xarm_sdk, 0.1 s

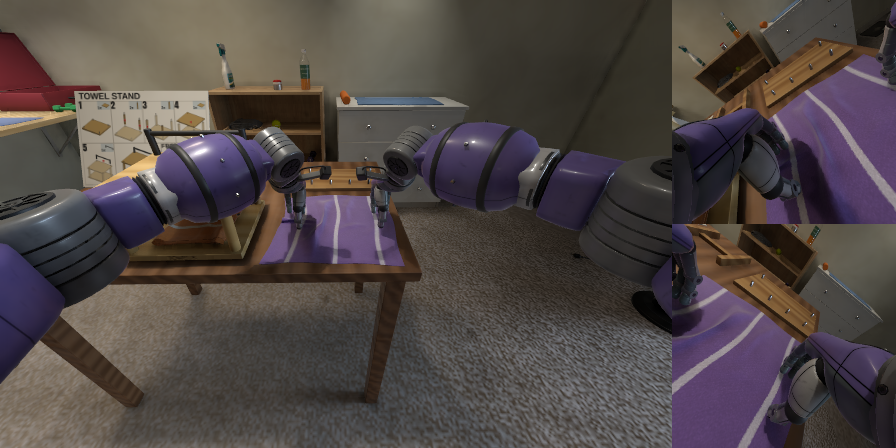R 746 -108 26, 0 0 -100, 100 4 0, 49, tips 15 15 124, 21 79 126, 4 79 125, -12 79 121. L 743 92 26, 0 0 -100, -100 -7 0, 49, tips 15 -15 125, 21 -79 126, 4 -79 125, -13 -79 122. Base. Head 0 35. Camera 230 0 361, 82 0 -57, 0 -100 0
right.set_servo_cartesian([746.1, -107.8, 26.3, 179.9, 0.1, 92.4])
right.set_gripper_position(431)
right.move_thumb(14.9, 15.0, 124.1)
right.move_index(20.7, 78.7, 125.6)
right.move_middle(3.8, 78.7, 125.2)
right.move_ring(-12.0, 79.5, 121.4)
left.set_servo_cartesian([743.0, 91.7, 25.7, -179.9, -0.1, -85.8])
left.set_gripper_position(433)
left.move_thumb(15.1, -14.7, 124.6)
left.move_index(21.2, -78.6, 125.6)
left.move_middle(3.8, -78.6, 125.4)
left.move_ring(-13.0, -79.2, 121.7)
base.move(0.0, 0.0, 0.0)
head.move(0.0, 35.0)

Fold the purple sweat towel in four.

right.set_servo_cartesian([745.2, -107.8, 18.3, 179.4, 0.1, 92.4])
right.set_gripper_position(430)
right.move_thumb(15.1, 14.8, 124.0)
right.move_index(20.8, 79.1, 125.5)
right.move_middle(3.8, 78.5, 125.2)
right.move_ring(-12.1, 79.3, 121.4)
left.set_servo_cartesian([744.1, 91.7, 17.7, -179.4, -0.1, -85.8])
left.set_gripper_position(435)
left.move_thumb(15.4, -14.9, 124.7)
left.move_index(21.2, -79.2, 125.3)
left.move_middle(4.1, -78.4, 125.3)
base.move(0.0, 0.1, 0.0)
head.move(0.1, 35.1)
